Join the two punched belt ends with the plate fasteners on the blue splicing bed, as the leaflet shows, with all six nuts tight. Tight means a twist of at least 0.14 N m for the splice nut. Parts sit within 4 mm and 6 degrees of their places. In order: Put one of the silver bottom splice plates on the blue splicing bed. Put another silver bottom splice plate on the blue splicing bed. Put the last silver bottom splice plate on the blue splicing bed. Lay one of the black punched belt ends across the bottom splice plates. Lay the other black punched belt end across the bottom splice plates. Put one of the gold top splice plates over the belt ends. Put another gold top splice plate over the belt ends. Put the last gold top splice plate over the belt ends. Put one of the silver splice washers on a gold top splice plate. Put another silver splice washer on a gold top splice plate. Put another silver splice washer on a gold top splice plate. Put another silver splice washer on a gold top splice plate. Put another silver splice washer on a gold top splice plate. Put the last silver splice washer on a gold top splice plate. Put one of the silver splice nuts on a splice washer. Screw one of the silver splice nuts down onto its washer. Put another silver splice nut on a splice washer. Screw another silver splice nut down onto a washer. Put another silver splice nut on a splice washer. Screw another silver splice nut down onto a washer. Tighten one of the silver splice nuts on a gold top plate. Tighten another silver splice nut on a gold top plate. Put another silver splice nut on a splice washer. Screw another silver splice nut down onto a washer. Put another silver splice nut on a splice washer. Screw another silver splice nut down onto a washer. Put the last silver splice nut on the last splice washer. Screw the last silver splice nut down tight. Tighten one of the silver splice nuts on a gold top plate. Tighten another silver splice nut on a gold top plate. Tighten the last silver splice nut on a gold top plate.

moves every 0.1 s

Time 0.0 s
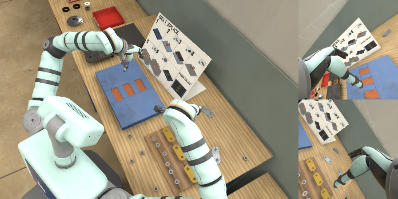C556 R535682348500600500568500573081t513490603i518589604m503589605e545673270 L484680416500600500432500427080t513510603i518411604m503410605e403665422

R499498499t500501500 L499499499
R500502501t500506501i500494501m500494500 L494499502
R503507504t500511501i500489501m500488500 L486500506500501500500
R506512507t500515501i500488501m500488500 L477502510
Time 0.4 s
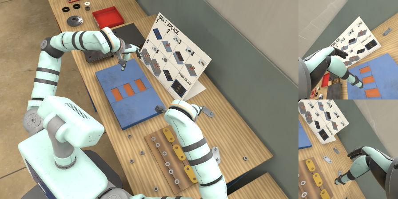C556 R537685349500600500568500573071t513498605i518580606m503581605e546674270 L480681418500600500431500427080t513510603i518411604m503410605e400666423

R508515510t500513500i500489500m500488500 L471504513500501500500
R509519512t500511500i500489500m500488500 L466505516500502500500
R511522514t500511500i500489500m500488500 L462505519500503500500
R512525515t500506500i500491500m500495500 L459506520
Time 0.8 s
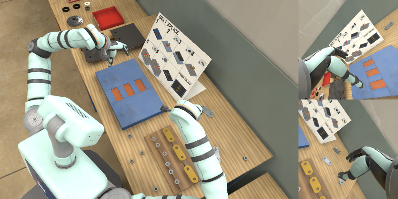C556 R542694355500600500568501573043t513512605i518567606m503567605e548679273 L465683425501600500429501430080t513510603i518411604m503410605e385670426

R513527516t500505500i500495500m500495500 L459507519500502501500
R514528516m500498500 L459507519500503501500
R515528516t501512498i500492499m500494499 L458506520499503501500
R515528517t500501500i500498500m500499500 L458506520499502500500
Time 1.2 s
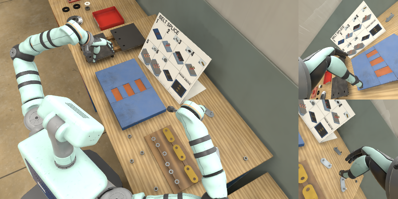C556 R547706362500600499568501573034t513517604i518562605m503564605e550688277 L449687433500600500426500432080t513510603i518411604m503410605e365676423

R515529517i500501500m500499500 L458506520500502500500
R514529516e503526513 L458506520500502501500
R513529514i500502500 L458506519500502501500
R512531512 L459506519500502500500
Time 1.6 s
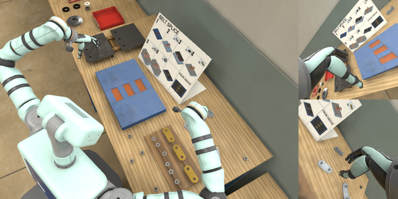C556 R555721370499600499568501573035t513516605i518563605m503563605e551698282 L428691443500600500424500435080t513510603i518411604m503410605e346677413

R509533510 L459506519500503500500
R505532507 L459507518
R503530503 L460508518500502501500
R501527500 L463506516500502501500
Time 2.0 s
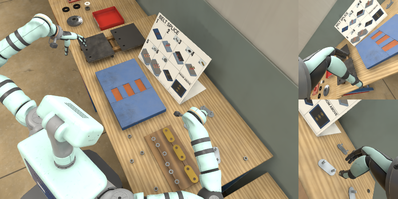C556 R557736373500600500568501573035t513516605i518563605m503563605e551706284 L410695452500600499421500438080t513510603i518411604m503410605e335676400

R500523499 L468504514501502501500
R500517499 L474502511
R500512499 L480502508500501500500
R500508499 L488501504
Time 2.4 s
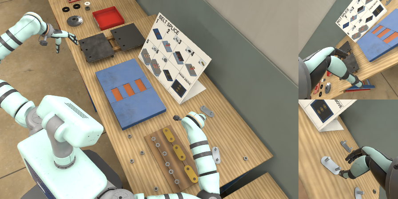C556 R557743373500600500568500573035t513516605i518563605m503563605e551711283 L400696457500600500420500440080t513510603i518411604m503410605e331676395

hold
hold
hold
L500498499
R499498498
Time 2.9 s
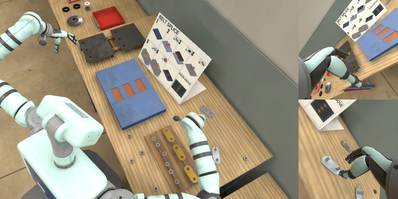C556 R557744373500600500568500573035t513516605i518563605m503563605e551711283 L399696457500600500420500440080t513510603i518411604m503410605e331676395

R499497497
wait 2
R500498499
hold
R500499499
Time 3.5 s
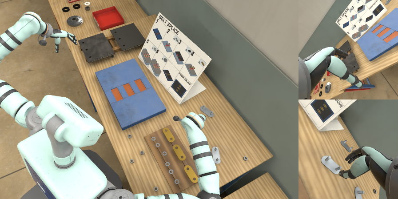C556 R557743373500600500568500573035t513516605i518563605m503563605e551711282 L399696457500600500420500440080t513510603i518411604m503410605e331676395

R500505498
R500512498
R500515499
R500516499
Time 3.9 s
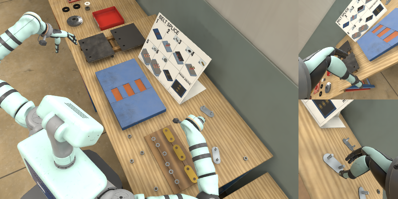C556 R557748373500600500568500573035t513516605i518563605m503563605e551714282 L399696457500600500420500440080t513510603i518411604m503410605e331676395

R500514499
R500511499
R500505499
hold
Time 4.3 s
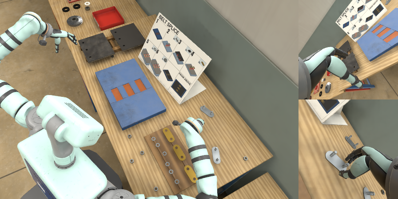C556 R557753373500600500568500573035t513516605i518563605m503563605e551717282 L399696457500600500420500440080t513510603i518411604m503410605e331676395

hold
Rt500503500i500497500m500497500
Rt500506500i500495500m500495500
Ri500495500m500495500
Rt500505500i500494500m500495500
Rt500505500i500494500m500495500
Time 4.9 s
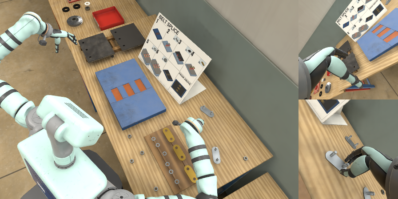C556 R557753373500600500568500573024t513521605i518558606m504558605e551717282 L399696457500600500420500440080t513510603i518411604m503410605e331676395

Rt500504500i500494500m500495500
Rt500504500i500494500m500495500
Rt500505500i500494500m500495500
Rt500505500i500494500m500495500
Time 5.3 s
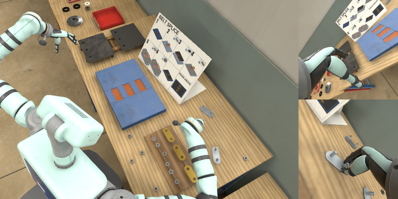C556 R557753373500600500568500573013t513526605i518550606m504552605e551717282 L399696457500600500420500440080t513510603i518411604m503410605e331676395

Rt500505500i500494500m500495500
Rt500505500i500493500m500495500
Rt500505500i500496500m500495500
Rt500500499i500499499m500495500
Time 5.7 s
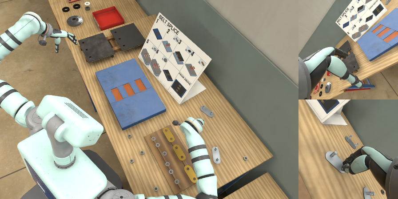C556 R557753373500600500568500573004t513530605i518546607m504546606e551717282 L399696457500600500420500440080t513510603i518411604m503410605e331676395

Rt501513495i499490496m500497498
Rt502522490i498483492m500494496
Rt503526489
Rm501492495
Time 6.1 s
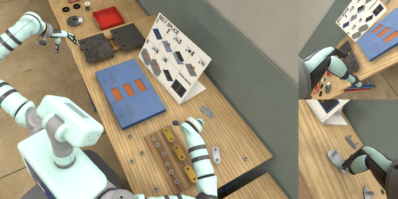C556 R557753373500600500568500573000t513534603i518536603m503547606e551717282 L399696457500600500420500440080t513510603i518411604m503410605e331676395

R500498499i499494497m502488494
R500494499t503519491
R500489500m500486493
R500487500t502519491i496490495m498490495
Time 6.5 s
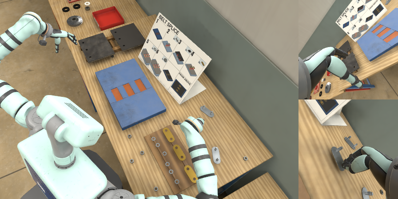C556 R557751373500600500568500573000t513540602i520537603m505544604e551716282 L399696457500600500420500440080t513510603i518411604m503410605e331676395

R500488499
R500492499t503516492i496489494m501495498
Rt504518490i497487492m501493497
Rt504520488i497484491m501492496
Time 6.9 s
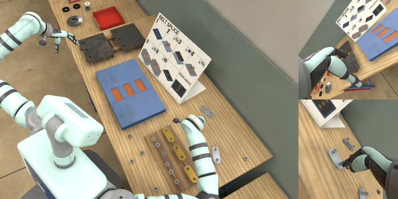C556 R557748373500600500568500573000t512545600i518537603m504541603e551714282 L399696457500600500420500440080t513510603i518411604m503410605e331676395

hold
Rt504519488
hold
R499497499t504518488
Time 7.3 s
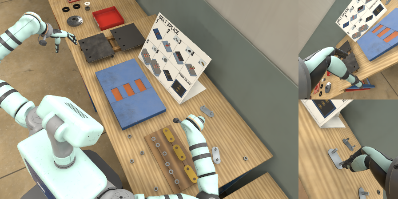C556 R557748373500600500568500573000t513545600i517535603m505541603e551714282 L399696457500600500420500440080t513510603i518411604m503410605e331676395

R499492500500501500500t502509495i499495497m499498499
R499487502500503500500t500489502i500512502m498510501
R499489506500508500500t500476504i502524503m500518502
R498494511500512500500t501475505i501525503m500514502
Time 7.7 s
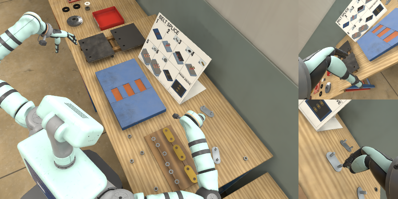C556 R557745376500600500575500567000t512545598i517537600m504547602e551712285 L399696457500600500420500440080t513510603i518411604m503410605e331676395

R498497513500513499500t501473506i502523504m500511502
R498498512500514499500i501522506m499510502
R498499510500512500500i499507501
R498499508501510500500
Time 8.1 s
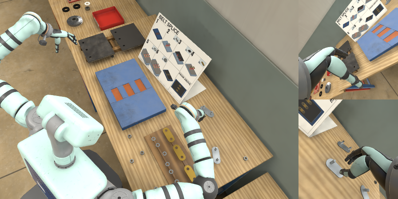C556 R556745381500600499585501553027t513520604i518559605m503559605e549711295 L399697457500600500420500440080t513510603i518411604m503410605e331676395

R499499504
hold
R500498499500500500500
hold
Ri500501500
Rt500497501i500505501m500497498
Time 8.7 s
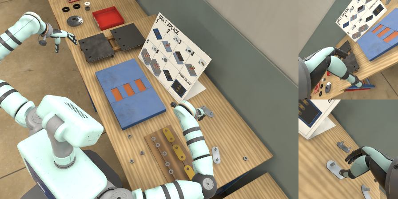C556 R556745382500600500587500549030t513518604i517560605m503561605e549711297 L399696457500600500420500440080t513510603i518411604m503410605e331676395

Rt499488502i498514502m501486489
Rt500479501i497520501m501478474
Rt500476498i496521498m502480466
Rt500482497i497515496m501489472
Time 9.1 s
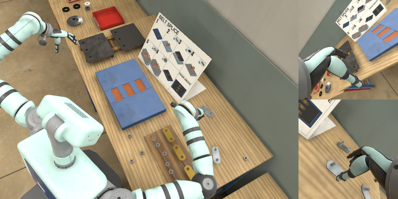C556 R556745382500600500587500549048t513499606i515581607m504539581e549711297 L399696457500600500420500440080t513510603i518411604m503410605e331676395

hold
Rm500499494
Rm500500496
Rm500501497
R499499498t501501500i500499500
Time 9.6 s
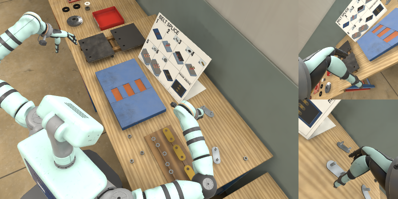C556 R556745382500600500587500549059t512490603i513585605m505536564e549711297 L399696457500600500420500440080t513510603i518411604m503410605e331676395

R499503498t501507501i500494497
R500509498t501510499i500489491
R500512498t500512494i500491489
R500512498t499513487i500491488
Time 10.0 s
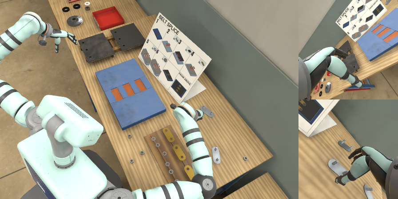C556 R556748382500600500587500549043t513500603i513573598m505537563e549713297 L399696457500600500420500440080t513510603i518411604m503410605e331676395

R500511498t500511488i500497494
R499511497t500503493i500496496
R499507498t500503497
Rt500502500i500498500m500500499
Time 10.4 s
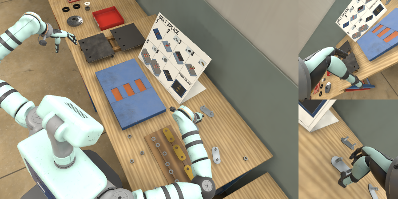C556 R556753382500600500587500549031t513509592i513568591m505537563e548715296 L399696457500600500420500440080t513510603i518411604m503410605e331676395

Rt500500499i500499500
R500498498t499501500i500498499
Rt500505499i501493498m500500498
Rt499500500i500499500m500500501
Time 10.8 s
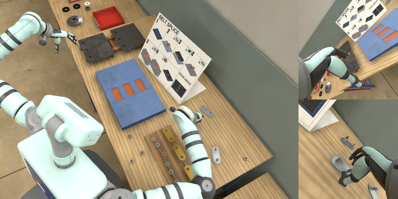C556 R556753382500600500587500549025t513513591i514563590m505537561e548715296 L399696457500600500420500440080t513510603i518411604m503410605e331676395

Rt500500499i499502501m500500501
Ri499504501
R500499499
R500502499i500501500
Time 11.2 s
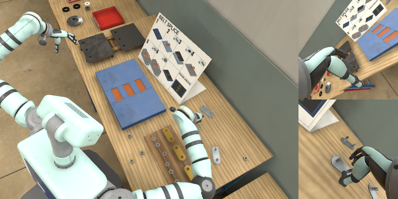C556 R556754382500600500587500549028t513511590i513567591m505537563e548715296 L399696457500600500420500440080t513510603i518411604m503410605e331676395

R501505500
R502507500
R501508500500499500500
R500508500
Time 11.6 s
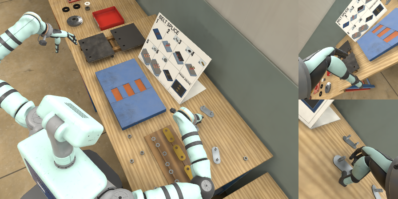C556 R556757382500600499587500549028t513511590i513567591m505537563e548717296 L399696457500600500420500440080t513510603i518411604m503410605e331676395

R500507500
R500506499
R499504499
R499502499
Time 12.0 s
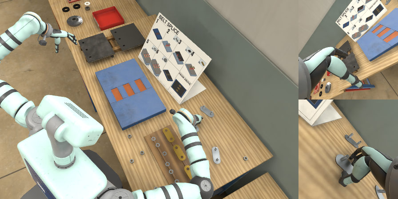C556 R556760383500600500587500549028t513511590i513567591m505537563e548719296 L399696457500600500420500440080t513510603i518411604m503410605e331676395

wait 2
Rt500501500i500499500
Rt501504500i501495500
hold
Rt501504500
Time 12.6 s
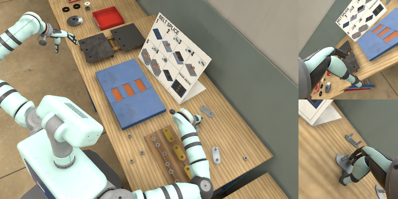C556 R556760383500600500587500549024t513514590i514564591m505537563e548719297 L399697457500600500420500440080t513510603i518411604m503410605e331676395

Ri500496501
Rt500502500i500496501
Rt500497500i500496501
Ri501496501
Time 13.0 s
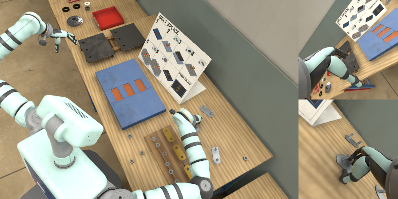C556 R556760383500600500587500549020t513516590i514560591m505537563e548719297 L399696457500600500420500440080t513510603i518411604m503410605e331676395

Ri500498500
Rt500502500m500500499
Rt500505500i500498500m500500497
R500500498i500498500
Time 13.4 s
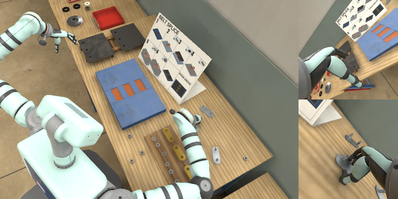C556 R556760383500600500587500549020t513515590i514558591m505537562e548719297 L399696457500600500420500440080t513510603i518411604m503410605e331676395

Rt500504500i500497500m500500497
Rt500504499i500496499m500500497
hold
Rm500500497
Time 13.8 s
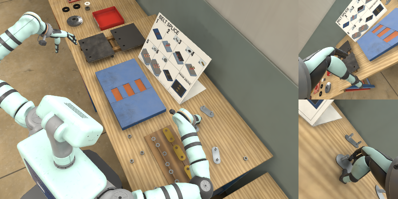C556 R556760383500600500587500549019t513517591i514559591m505537558e548719296 L399696457500600500420500440080t513510603i518411604m503410605e331676395

hold
hold
R501498498m500501498
R501495498
R500493499
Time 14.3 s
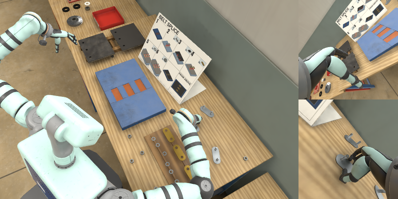C556 R556759383500600500587500549019t514517591i514559592m505538555e548719296 L399697457500600500420500440080t513510603i518411604m503410605e331676395

R499491499
R499490498
R500490499
R500491499
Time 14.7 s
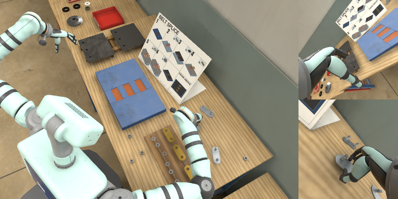C556 R556756383500600500587500549019t514518591i514559592m505538554e548717297 L399696457500600500420500440080t513510603i518411604m503410605e331676395

R500492499
hold
hold
hold
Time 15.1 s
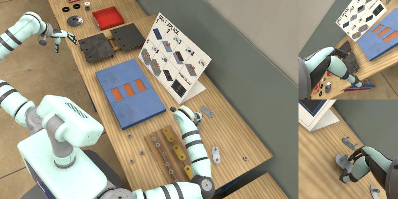C556 R556755383500600500587500549019t514518591i514559592m505538554e548716297 L399696457500600500420500440080t513510603i518411604m503410605e331676395

R499492498
R498486498
R496482498
R493480499
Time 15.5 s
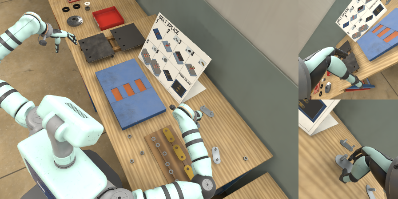C556 R555750382500600500587500549019t514518591i514559592m505538554e549714297 L399696457500600500420500440080t513510603i518411604m503410605e331676395

R487481501500501500500
R480483504
R475489507500501500500
R471494509500501500500
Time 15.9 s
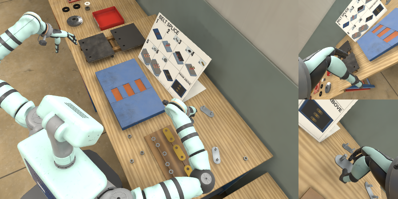C556 R546744385500600500588500548018t514518591i514559592m505538554e548710301 L399696457500600500420500440080t513510603i518411604m503410605e331676395

R469496510500501500500
R469496510500501500500
R470496510500501500500
R471496511500501501500
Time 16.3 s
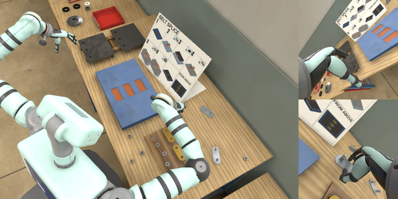C556 R532743390500600500589500547018t514518591i514559592m505538554e544707310 L399696457500600500420500440080t513510603i518411604m503410605e331676395

R472497514500501501500
R473497516
R474498518
R475499520
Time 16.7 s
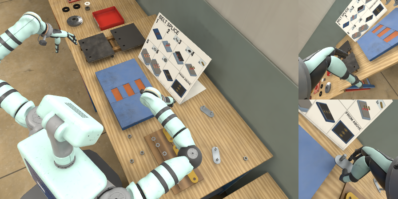C556 R522742397500600499589500546018t514518591i514559592m505538554e538705321 L399696457500600500420500440080t513510603i518411604m503410605e331676395

R477498521
R479497522
R480498523
R480499525
